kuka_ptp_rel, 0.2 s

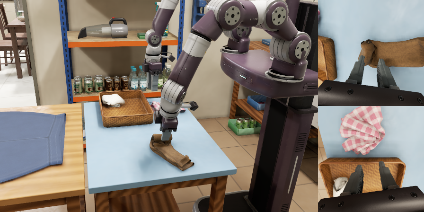R joints 1 39 12 105 0 24 -11, 450 -192 931, 0 0 -100, -18 98 0, 38. L joints 7 48 29 77 43 41 -50, 482 144 876, -3 -45 -89, 8 89 -46, 31. Torso joints 770. Base. Camera 755 1064 1398, -24 -89 -40, -97 25 3

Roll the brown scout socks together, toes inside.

R: PTP_REL {A1 -0.06, A2 -0.04, A3 0.00, A4 0.03, A5 -0.05, A6 0.00, A7 0.10}
L: PTP_REL {A1 -9.24, A2 -1.90, A3 -2.85, A4 4.39, A5 -20.00, A6 -8.30, A7 21.47}
L: GRIP(42.2)
